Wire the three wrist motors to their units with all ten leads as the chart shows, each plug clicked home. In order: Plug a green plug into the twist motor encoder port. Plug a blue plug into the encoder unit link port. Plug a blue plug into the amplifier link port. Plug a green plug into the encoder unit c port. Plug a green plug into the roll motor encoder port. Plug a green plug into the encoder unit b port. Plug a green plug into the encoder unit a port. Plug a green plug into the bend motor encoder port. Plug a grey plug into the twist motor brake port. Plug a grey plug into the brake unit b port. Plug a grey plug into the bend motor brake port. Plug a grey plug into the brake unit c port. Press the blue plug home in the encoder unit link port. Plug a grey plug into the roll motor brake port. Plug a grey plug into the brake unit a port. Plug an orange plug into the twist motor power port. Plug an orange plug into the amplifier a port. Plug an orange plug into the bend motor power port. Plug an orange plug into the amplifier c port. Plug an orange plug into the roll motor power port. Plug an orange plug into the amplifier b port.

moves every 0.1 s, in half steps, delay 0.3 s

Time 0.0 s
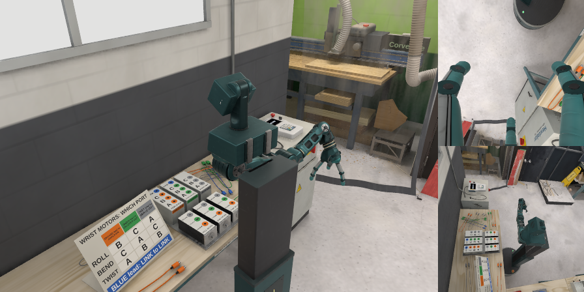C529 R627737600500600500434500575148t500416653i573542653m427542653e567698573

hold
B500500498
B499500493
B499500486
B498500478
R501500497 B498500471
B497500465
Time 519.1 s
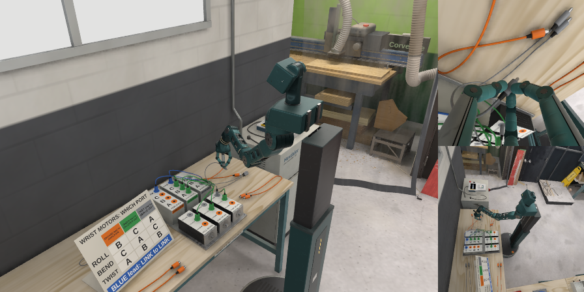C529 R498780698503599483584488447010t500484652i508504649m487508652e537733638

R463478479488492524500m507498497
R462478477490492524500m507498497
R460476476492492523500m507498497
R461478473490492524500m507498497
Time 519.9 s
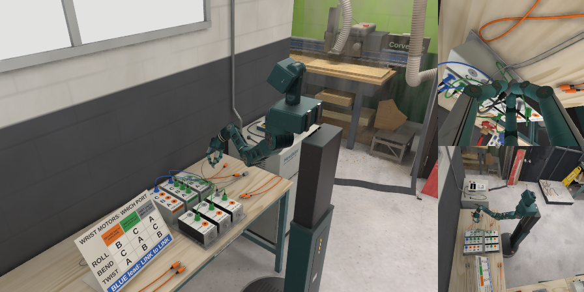C529 R481769688474591468590511458010t500484652i508504649m487508652e537733639

R462488470491494519500m507498497
R459490469492494516500m507498497
R458490467492494516500m507498497
R460490467491494515500m507498497
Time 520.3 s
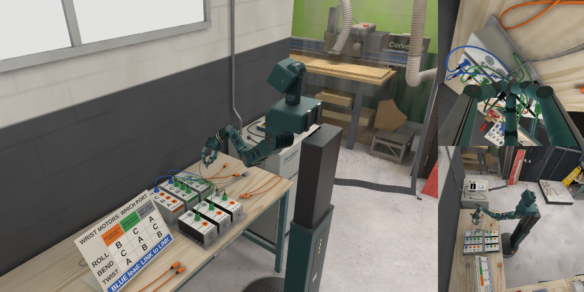C529 R473766682463584461590522462010t500484652i508504649m487508652e536733639

R462492466491494515500m507498497
R464492465493494514500m507498497
R471496473493496509500m507498497
R482498482496498506500m507498497
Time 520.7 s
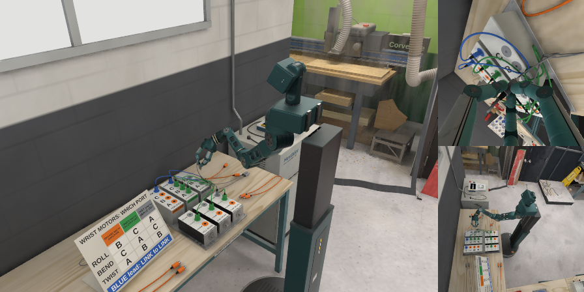C529 R464763675456577454589529464010t500484652i508504649m487508652e534734637

R492498490m507498497
Rm507498497
Rm507498497
Rm507498497
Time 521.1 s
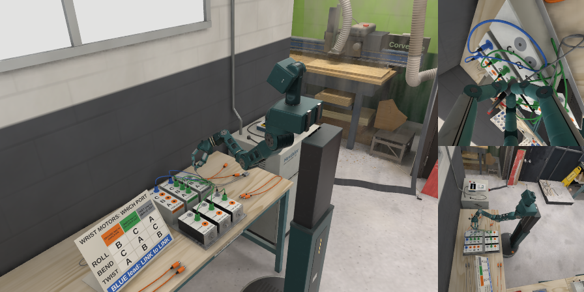C529 R458762670453572450588534465010t500484652i508504649m487508652e532735635

R500502500m507498497
R500504500498500501500m507498497
R498508501m507498497
R499512503m507498497
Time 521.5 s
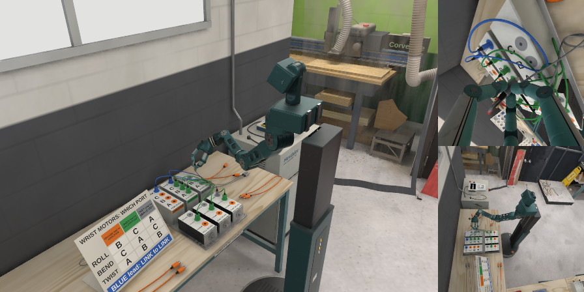C529 R458762670452572450588534465010t500484652i508504649m487508652e532735635

R500512500m507498497
R500512500499500503500m507498497
R500512500m507498497
R501512502m507498497
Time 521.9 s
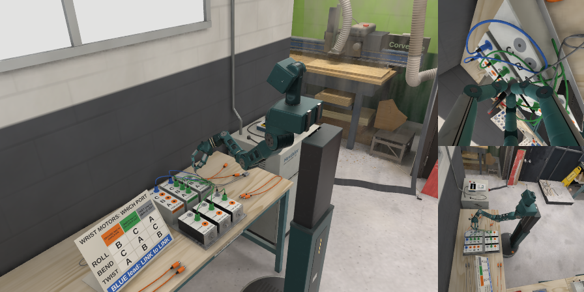C529 R458764670452572449587534465010t500484652i508504649m487508652e532735635

R499510503m507498497
R498510501498500501500m507498497
R500510500m507498497
R500512500m507498497
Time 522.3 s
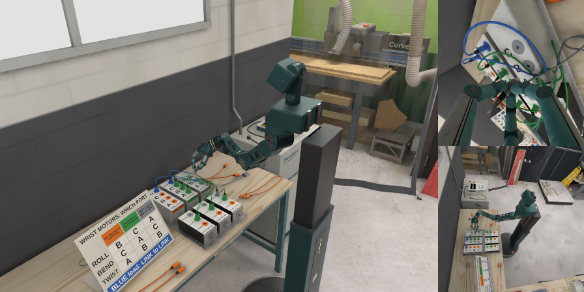C529 R458767670451571449587534465010t500484652i508504649m487508652e533735635

R498512501m507498497
R498512501499500503500m507498497
R500512500m507498497
R500512500m507498497
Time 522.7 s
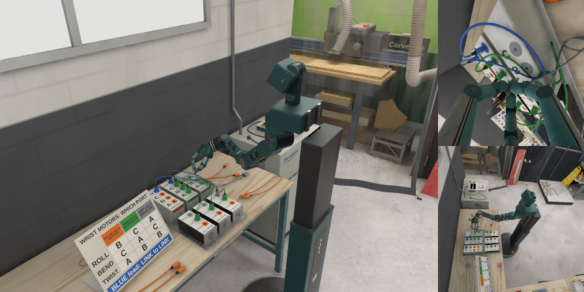C529 R458769670451570448587534465010t500484652i508504649m487508652e533734635

R500512500m507498497
R500510500m507498497
R500510500m507498497
R500512500m507498497
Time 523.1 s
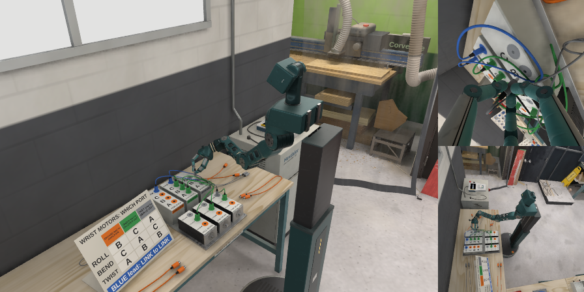C529 R458772670450569448587535464010t500484652i508504649m487508652e533734635

R502514499m507498497
R503510501m507498497
Rm507498497
Rm507498497
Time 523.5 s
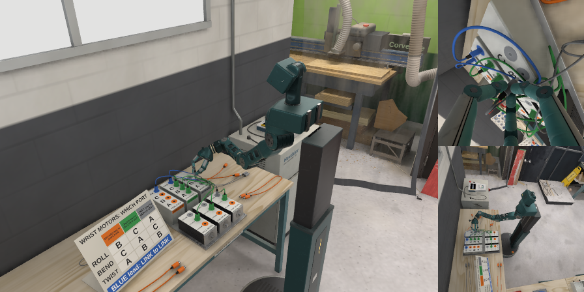C529 R458774670450569448587535464010t500484652i508504649m487508652e533734636

Rm507498497
Rm507498497
R499502498m507498497
R499506498502500499500m507498497
R500508496504500498500m507498497
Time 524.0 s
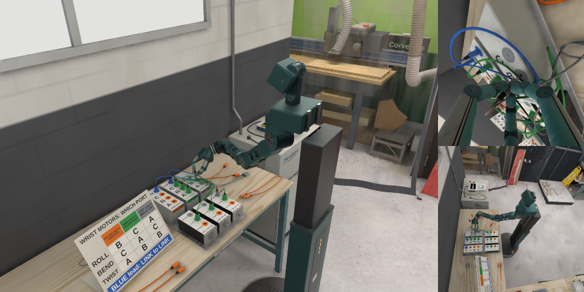C529 R458775670450569448587535464010t500484652i508504649m487508652e533734636

R500506496504502498500m507498497
R500504496503502497500m507498497
Rm507498497
R500502500m507498497
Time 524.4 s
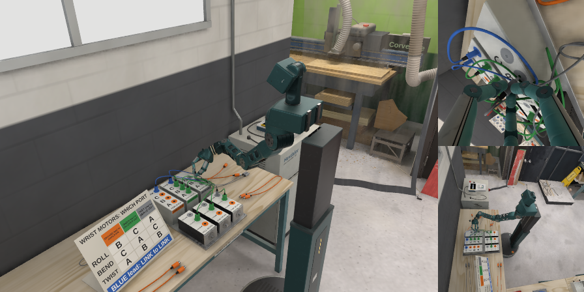C529 R458776670451571449587535465010t500484652i508504649m487508652e533735635

Rm507498497
Rm507498497
Rm507498497
Rm507498497
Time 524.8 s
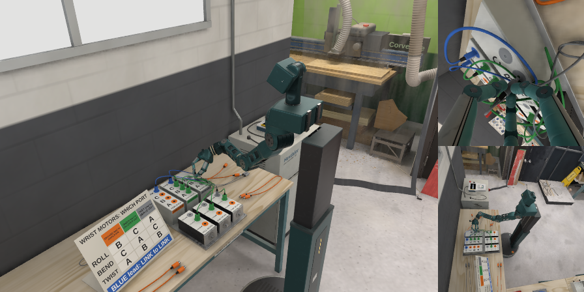C529 R458777669451572450587534465010t500484652i508504649m487508652e533736634

R501498502m507498497
Rm507498497
R499500503m507498497
Rm507498497
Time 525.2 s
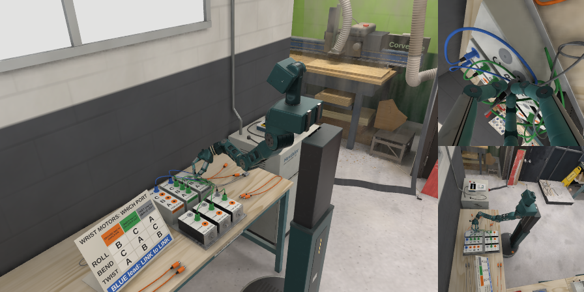C529 R458777669451572450587534465010t500484652i508504649m487508652e533736634

R500502500m507498497
R502504499m507498497
Rm507498497
R501504502m507498497
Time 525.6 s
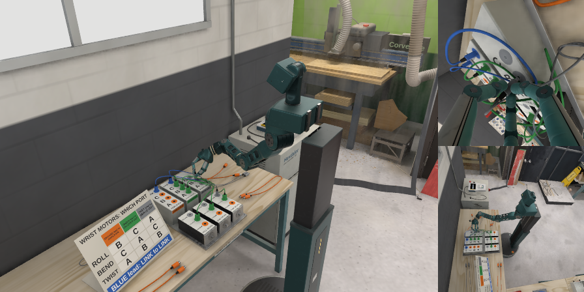C529 R458777670451572450587534465010t500484652i508504649m487508652e533735634

Rm507498497
R501502502m507498497
R500504500m507498497
Rm507498497
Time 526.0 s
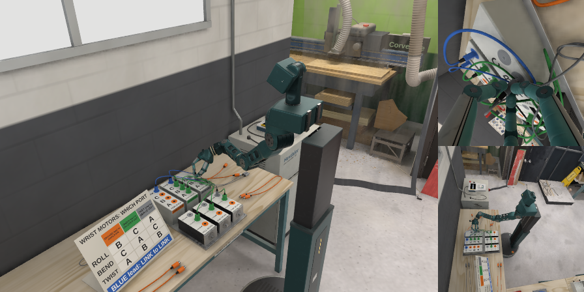C529 R458778670451572450587534465010t500484652i508504649m487508652e533735635

R500504500m507498497
Rm507498497
Rm507498497
R498504501t500507497i498499499m509497496
